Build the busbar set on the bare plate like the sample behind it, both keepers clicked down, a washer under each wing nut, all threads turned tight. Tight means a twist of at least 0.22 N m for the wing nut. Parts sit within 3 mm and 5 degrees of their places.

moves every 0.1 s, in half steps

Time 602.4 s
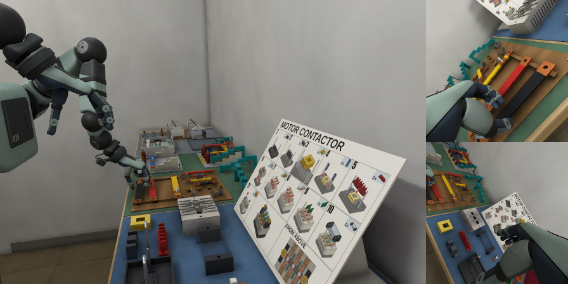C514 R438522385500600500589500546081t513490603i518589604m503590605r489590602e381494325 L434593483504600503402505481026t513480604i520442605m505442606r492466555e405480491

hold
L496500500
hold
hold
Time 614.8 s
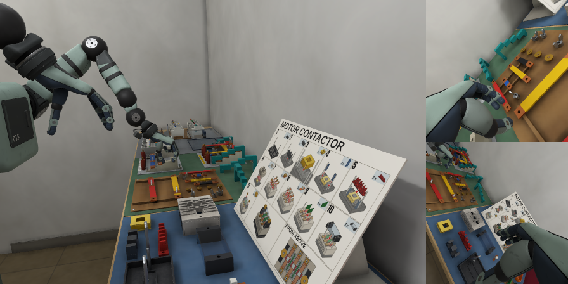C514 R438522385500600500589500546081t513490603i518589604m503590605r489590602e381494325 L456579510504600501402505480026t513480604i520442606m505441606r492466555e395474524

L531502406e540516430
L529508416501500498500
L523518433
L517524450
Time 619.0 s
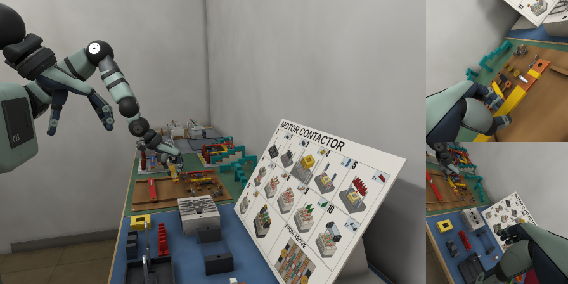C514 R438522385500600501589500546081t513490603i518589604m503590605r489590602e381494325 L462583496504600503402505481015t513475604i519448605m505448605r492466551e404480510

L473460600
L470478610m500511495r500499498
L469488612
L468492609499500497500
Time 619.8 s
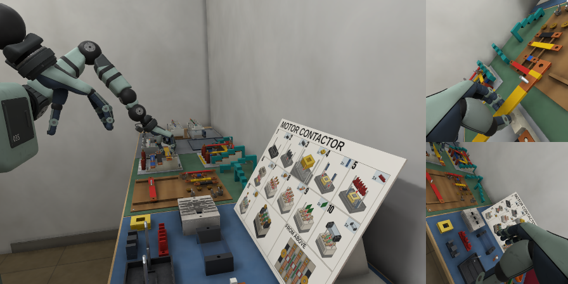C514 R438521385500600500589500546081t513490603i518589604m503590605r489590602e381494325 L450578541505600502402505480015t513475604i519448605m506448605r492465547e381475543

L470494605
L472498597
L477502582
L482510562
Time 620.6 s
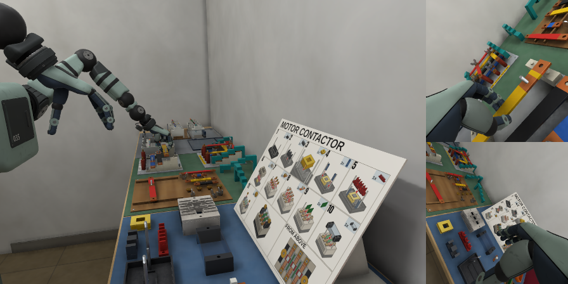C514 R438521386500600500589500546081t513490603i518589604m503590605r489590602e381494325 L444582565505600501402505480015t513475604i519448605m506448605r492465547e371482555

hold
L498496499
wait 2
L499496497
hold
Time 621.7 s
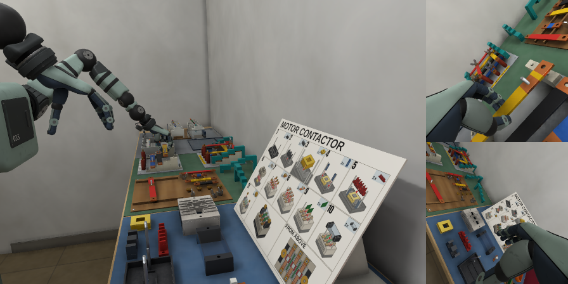C514 R438521385500600500589500546081t513490603i518589604m503590605r489590602e381494325 L444582565505600502402505480015t512475604i520448605m506448605r492464547e371482555

L500512500502502501500
L500514500
L500510500
L498504499
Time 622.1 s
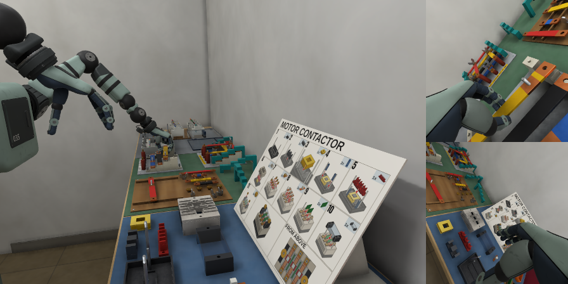C514 R438521386500600500589500546081t513490603i518589604m503590605r489590602e381494325 L445585565504600502402505481015t512475604i520448605m506448605r492464547e373483555

hold
hold
hold
hold
L496500498t503477491i498510496
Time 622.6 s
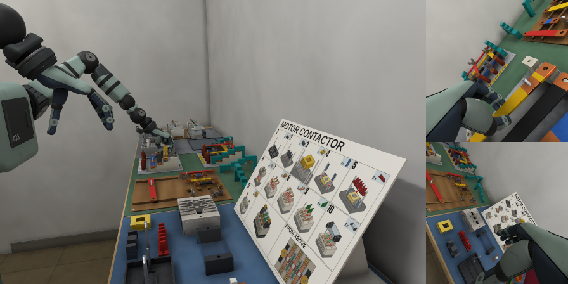C514 R438521385500600500589500546081t513490603i518589604m503590605r489590602e381494325 L444585565504600502402505481015t512475604i520448605m506448605r492464547e373484555

hold
hold
hold
L498498499499498502500
L500498500497494501500
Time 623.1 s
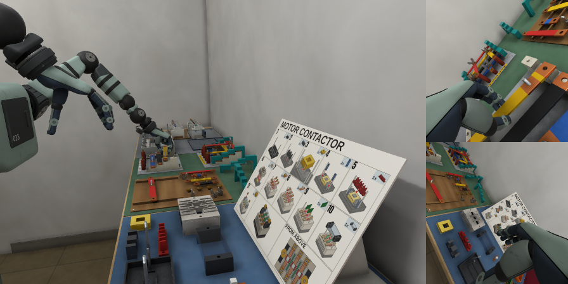C514 R438521385500600500589500546081t513490603i518589604m503590605r489590602e381494325 L444585565504600502402504481015t512475604i520448605m506448605r492464547e373484555

L500498500496492500500
L498498499496494500500
hold
hold
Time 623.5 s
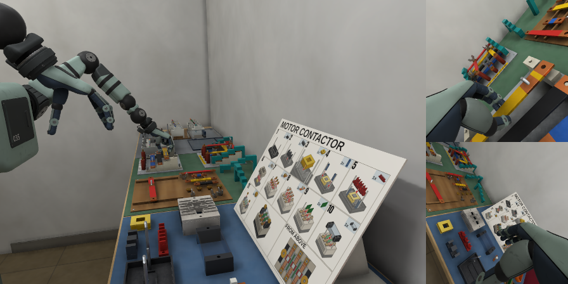C514 R438521386500600500589500546081t513490603i518589604m503590605r489590602e381494325 L444585565503600499403503476015t512475604i520448605m506448605r492464547e373484555

hold
Lt504477491
L500496500
hold
L498496499500498500500
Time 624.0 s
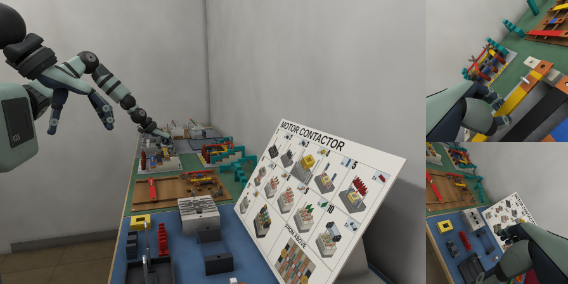C514 R438521385500600500589500546081t513490603i518589604m503590605r489590602e381494325 L445585565504600499403503477015t513475604i520448605m506448605r492464547e373484555

hold
hold
hold
L498496499503506499500
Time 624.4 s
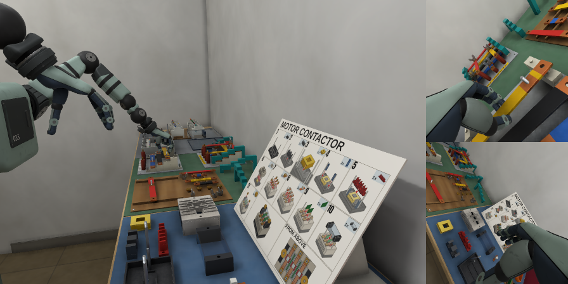C514 R438521385500600500589500546081t513490603i518589604m503590605r489590602e381494325 L445585565503600500403503476015t513475604i520448605m506448605r492464547e373484555

L498496499504510500500
hold
hold
L497496501504504500500
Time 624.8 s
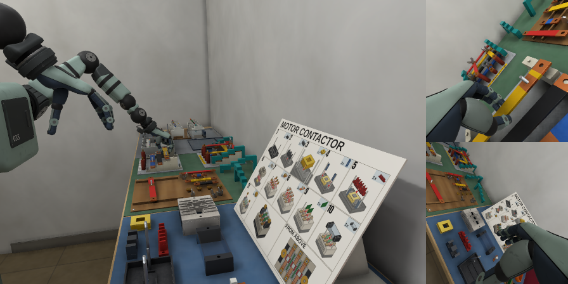C514 R438521385500600500589500546081t513490603i518589604m503590605r489590602e381494325 L445585565503600501402504480015t513475604i520448605m506448605r492464547e373483555

L498496499507506499500
hold
L496498498
hold
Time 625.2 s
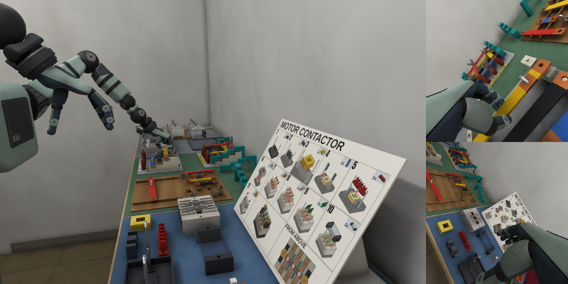C514 R438521385500600500589500546081t513490603i518589604m503590605r489590602e381494325 L444585565504600504402504483015t513475604i520448605m506448605r492464547e373483554

hold
hold
L498496499499500502500
L498496499496498503500
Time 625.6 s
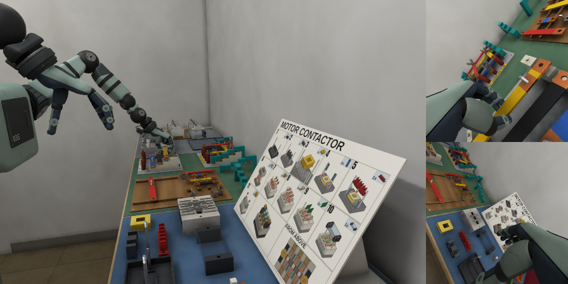C514 R438521386500600500589500546081t513490603i518589604m503590605r489590602e381494325 L444585565503600504402503483015t513475604i520448605m506448605r492464547e373483554

L498500499
L498504499
L498506499
L498506499
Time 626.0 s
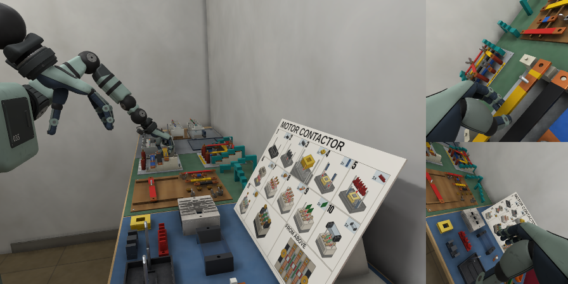C514 R438521386500600500589500546081t513490603i518589604m503590605r489590602e381494325 L444586565502600503402503482015t514475604i520448605m506448605r492464547e374484554

L497506501
L497504501
hold
L496500498
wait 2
L498502499t501482494i499508498m499509496
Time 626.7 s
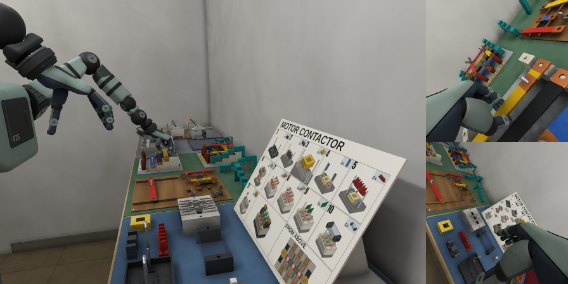C514 R438521385500600500589500546081t513490603i518589604m503590605r489590602e381494325 L444587565503600503402503482015t514475604i520448605m506448605r492464547e374485555

Lt500494498i500503499m499503499
Lt500501500i500499500m500499500
hold
Li500499500m501499500
Lt500501500i500499500m500499500
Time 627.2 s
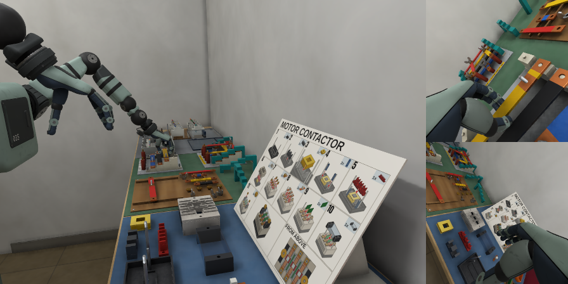C514 R438521385500600500589500546081t513490603i518589604m503590605r489590602e381494325 L444587565502600503402503482018t513477604i520446605m506446605r492464547e375485555

Lt500503500i500497500m500497500
Lt500504500i500496500m500496500
Li500497500m500497500
Lt501504500
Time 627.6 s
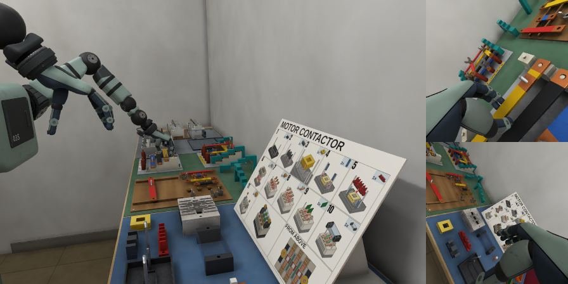C514 R438521385500600500589500546081t513490603i518589604m503590605r489590602e381494325 L444587565502600503402503482024t513479604i520442605m506443605r492464547e375485555

L497494501
L496476498
L497456492t500501500m500499500r500501502e483476494
L498448466t499499500r500501504
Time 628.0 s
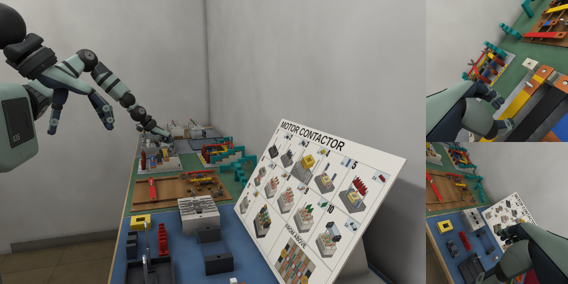C514 R438521386500600500589500546081t513490603i518589604m503590605r489590602e381494325 L444582564503600503402503482027t514482604i520442605m506442605r492464548e372482554

L498452435500498500500t499498500r500501504
L500468411r500501505
L501484401500498500500r500501504
L501494396498498499500r500501504
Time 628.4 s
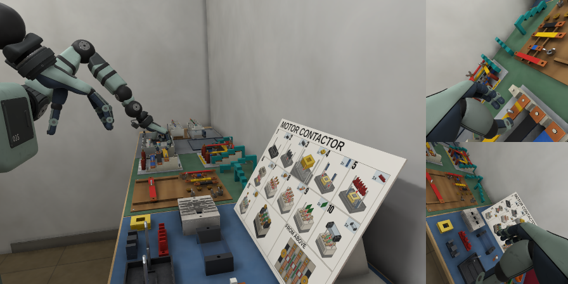C514 R438521385500600500589500546081t513490603i518589604m503590605r489590602e381494325 L444576545503600503402503481026t513480604i520442605m506442605r492466553e374474547

L499498395498498499500
L497500394500498500500
L496500396500498500500m499500500
L499498395
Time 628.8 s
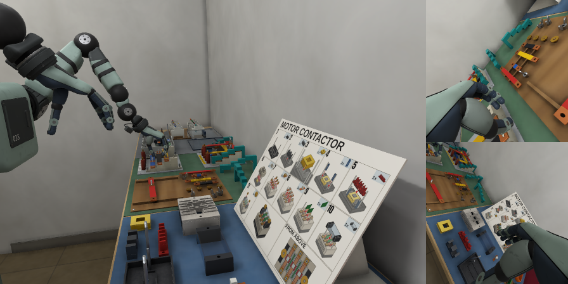C514 R438521385500600500589500546081t513490603i518589604m503590605r489590602e381494325 L444576523503600503402504479026t513480604i520442605m505442605r492466555e383469535

L500500398498498499500
L498500397
L496502396500498500500
L496508401500496500500
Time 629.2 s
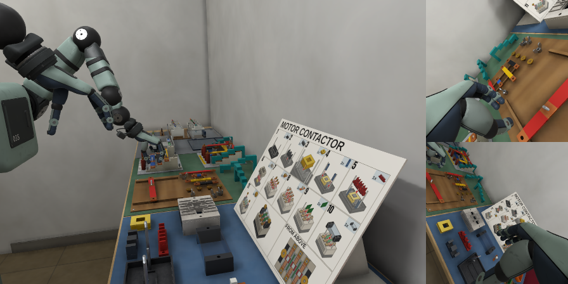C514 R438521385500600500589500546081t513490603i518589604m503590605r489590602e381494325 L444576501504600503402504478026t513480604i520442605m505442605r492466555e392467515

L497516408
L498528424
L499536446
L498536471499498497500
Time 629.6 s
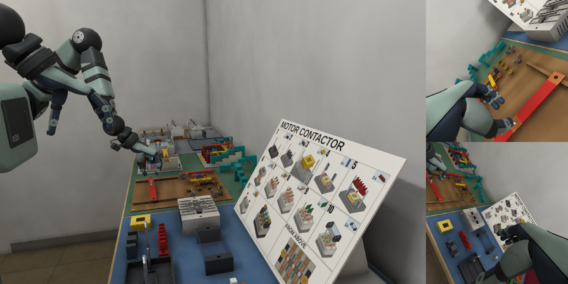C514 R438522385500600500589500546081t513490603i518589604m503590605r489590602e381494325 L444582486504600503403504477026t513480604i520442605m505442605r492466555e399471498

L499530488
L496518498
hold
hold
hold
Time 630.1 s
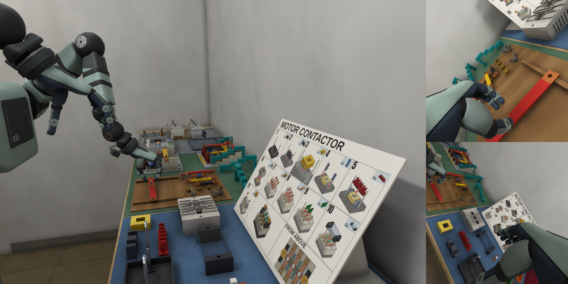C514 R438521385500600500589500546081t513490603i518589604m503590605r489590602e381494325 L444586485505600503403505476026t513480604i520442605m505442605r492466555e402475495

L499500502
hold
L499510502
L498528504
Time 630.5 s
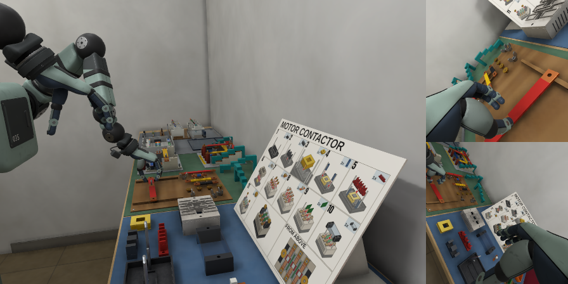C514 R438521385500600500589500546081t513490603i518589604m503590605r489590602e381494325 L444588485505600503403505476026t513480604i520442605m505442605r492466555e403475495

L498540504
L496538503
L496524503
L497510501
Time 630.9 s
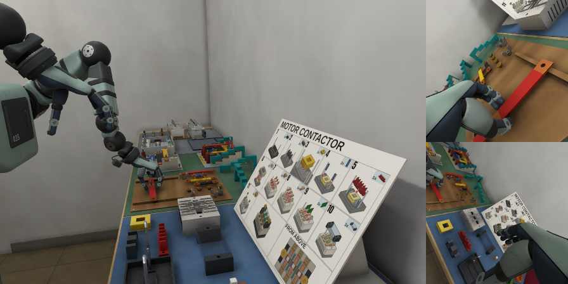C514 R438522385500600500589500546081t513490603i518589604m503590605r489590602e381494325 L444594486505600503403505476026t513480604i520442605m505442605r492466555e407482494

Le504504511
L497498501
hold
hold
hold
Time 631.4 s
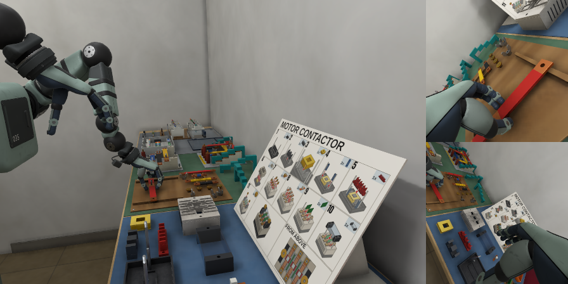C514 R438522385500600500589500546081t513490603i518589604m503590605r489590602e381494325 L444594485505600503403505477026t513480604i520442605m505442605r492466555e407482495

hold
L496500503
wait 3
Lt499498501i500504500m500504500
Lt499496501i500505500m500505500
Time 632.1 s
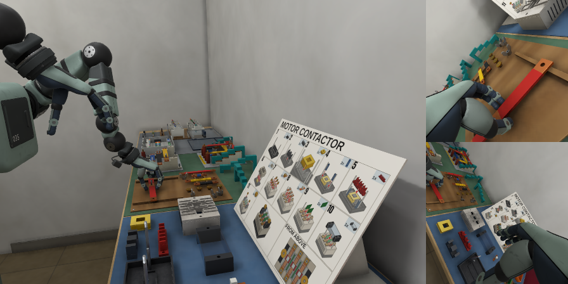C514 R438522385500600500589500546081t513490603i518589604m503590605r489590602e381494325 L444594486505600503403505477025t513480604i520443605m505442605r492466555e407482496

Li500506500m500505500
Lt500494500i500506500m500505500
Li500501500m500506500
Lt500496499i499502499m500501499
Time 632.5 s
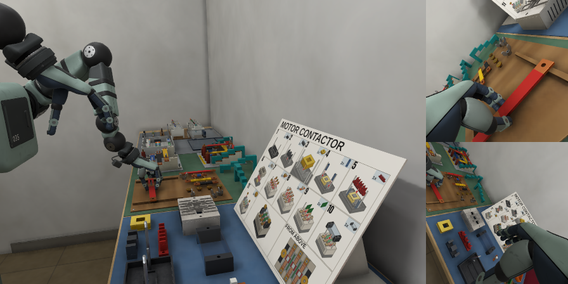C514 R438522385500600500589500546081t513490603i518589604m503590605r489590602e381494325 L444594486505600503403505477017t512477605i521447606m505448606r492466555e407482496

Lt501487497i499506498m500504498r500500499
Lt502479492i498511496m500508495r500500497
Lt503474489i498513495m500512494
Lt503475490
L498486504i498514495m499512495r500500498
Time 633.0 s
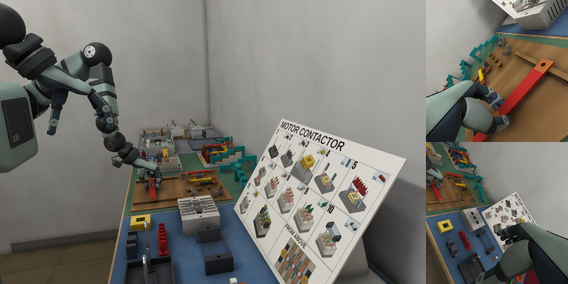C514 R438522385500600500589500546081t513490603i518589604m503590605r489590602e381494325 L444595486505600503403505477015t513475604i520448605m506448605r492466552e407483496

L497466505r500500498
L499448521500502500500r500500498
L502436547
L505442573t503475490r500500498
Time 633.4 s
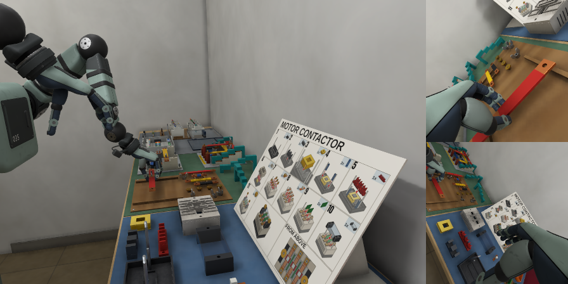C514 R438522385500600501589500546081t513490603i518589604m503590605r489590602e381494325 L444585490504600503403505477015t512475605i521448605m505448605r492466550e401474502

L505458591
L506472600497502501500
L507482603r500499498
L508486605
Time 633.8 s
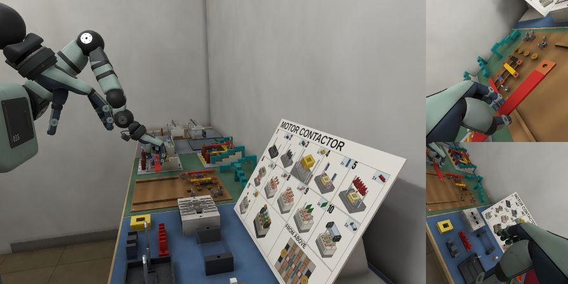C514 R438521385500600500589500546081t513490603i518589604m503590605r489590602e381494325 L446579510504600502403504478015t512475605i521448605m505448605r492466548e392470522

L507488603501502498500
L506488605
L506490605r500499499
L506488605
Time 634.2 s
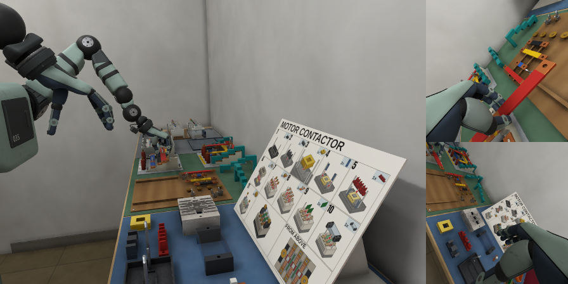C514 R438521385500600500589500546081t513490603i518589604m503590605r489590602e381494325 L448577532504600502402504478015t512475605i521448605m505448605r492465547e383472537

L507488603500502500500
L506488600
L504490599
L505494588
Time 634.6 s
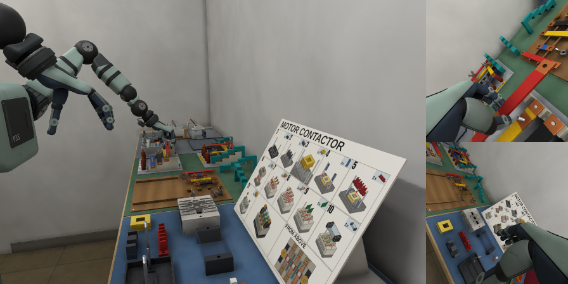C514 R438521385500600500589500546081t513490603i518589604m503590605r489590602e381494325 L450575554504600501402504479014t512475605i521448605m505448605r492464546e376475547

L504500575502502501500
L502508556
L502516534
L499516515
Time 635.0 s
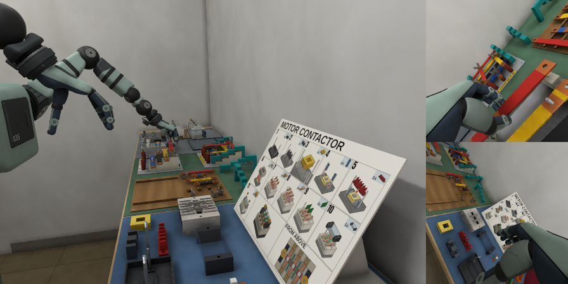C514 R438521386500600500589500546081t513490603i518589604m503590605r489590602e381494325 L451578566503600502402503480014t512475605i521448605m505448605r492464546e376480550

L498506504
hold
hold
hold
hold
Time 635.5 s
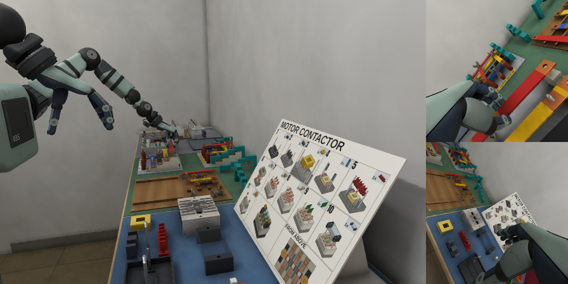C514 R438521385500600500589500546081t513490603i518589604m503590605r489590602e381494325 L451579567503600502402504480014t512475605i521448605m505448605r492464546e377481551

L499496497
hold
hold
hold
L500506500498498499500
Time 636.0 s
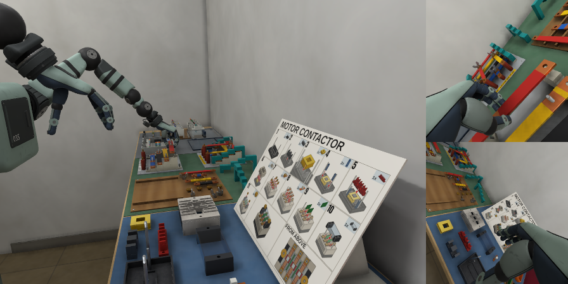C514 R438521385500600500589500546081t513490603i518589604m503590605r489590602e381494325 L451579567503600502402504480014t512475605i521448605m505448605r492464546e377481551

L502514501498496499500
L502516501
L500512500501496498500
hold
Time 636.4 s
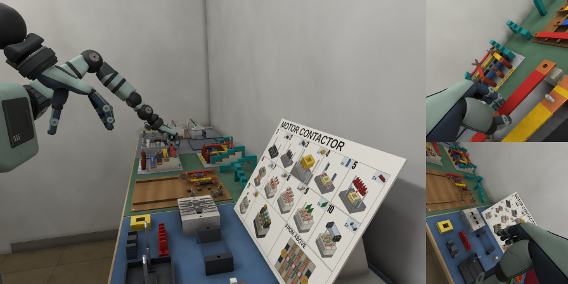C514 R438521386500600500589500546081t513490603i518589604m503590605r489590602e381494325 L452582567504600501403504477014t512475605i521448605m505448605r492464546e378483551

hold
L498496499
hold
hold
L498498499499500502500
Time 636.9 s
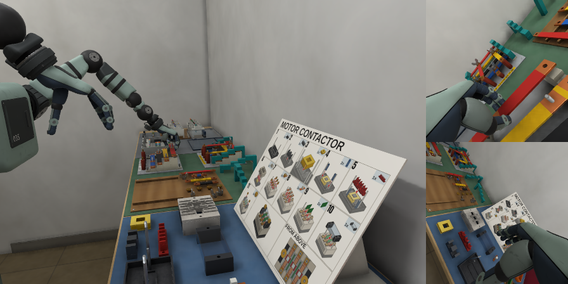C514 R438521385500600500589500546081t513490603i518589604m503590605r489590602e381494325 L452582567504600501403504477014t512475605i521448605m505448605r492464546e378483551

hold
L497500501
L497504501
L498506499e502510505
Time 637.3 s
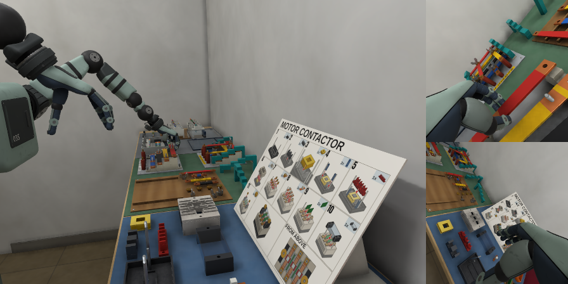C514 R438521385500600500589500546081t513490603i518589604m503590605r489590602e381494325 L452583567503600501403503477014t512475605i521448605m505448605r492464546e379484551

L498504499
L498504499t504475490
L498506499
hold
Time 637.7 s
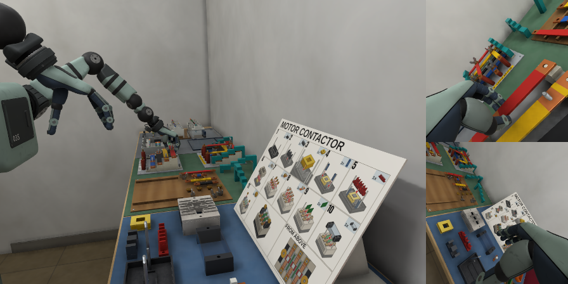C514 R438521385500600500589500546081t513490603i518589604m503590605r489590602e381494325 L452584567504600501403504477014t512475605i521449605m505448605r492464546e379485552

hold
L498502499t502487496i498507498m500506497
Lt500501500i500501500m500501500
Li500499500m500499500
hold
Lt501500500i500499500m500499500
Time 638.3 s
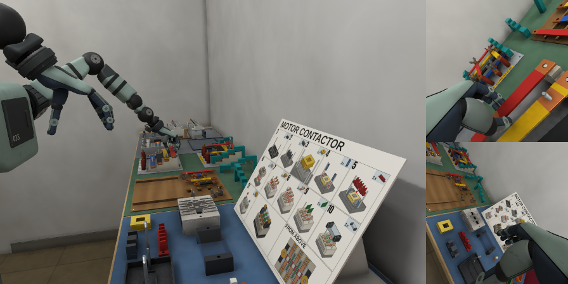C514 R438521385500600500589500546081t513490603i518589604m503590605r489590602e381494325 L452585567503600501403504477018t512478605i521447605m505447605r492464546e379485552

Li500499500m500499500
Lt500504500i500494500m500495500
Lr500501504
Lt500502500i499496500r500503505
Lm500499500r500503506
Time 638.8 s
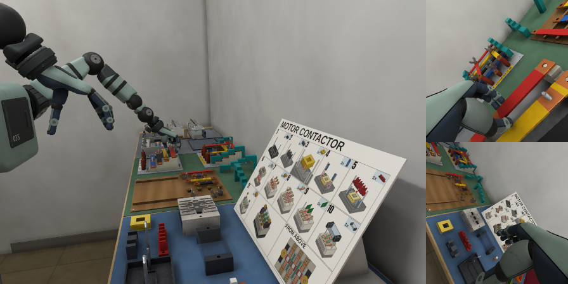C514 R438521385500600500589500546081t513490603i518589604m503590605r489590602e381494325 L452585567503600501403504477025t512479605i521442606m505442605r492465549e379485552

L498488499500502500500t500501500r500501505
L496468498500506500500r500500504
L493456488500522500500r500499503
L488456465500548500500
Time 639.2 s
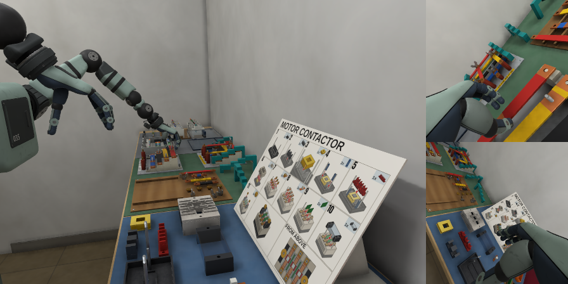C514 R438521385500600500589500546081t513490603i518589604m503590605r489590602e381494325 L452580566503600501401503484026t512480605i520442606m505442605r492467555e376482552

L482470449500566500500
L480484440500572500500t500499500
L480492435500574500500
L479496432500576500500
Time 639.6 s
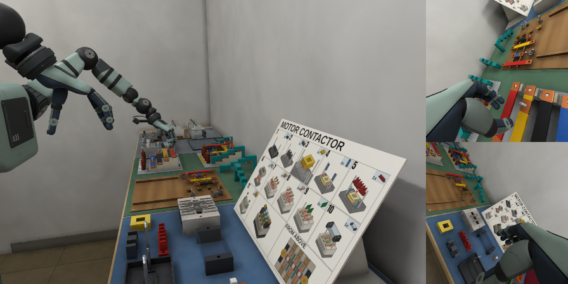C514 R438521385500600500589500546081t513490603i518589604m503590605r489590602e381494325 L448575554503600499406503534025t512480605i520442606m505442605r492466555e374480552

L479500432500574500500
L479500432500574500500
L478504434500572500500
L480508435500572500500
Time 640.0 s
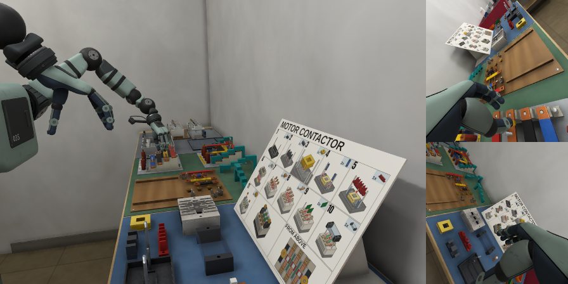C514 R438521385500600500589500546081t513490603i518589604m503590605r489590602e381494325 L444576539502600497438504578025t512479605i520442606m505442605r492466555e379481549

L483514443499566502500
L486520456500556500500
L489524468500542500500
L492524480500526500500
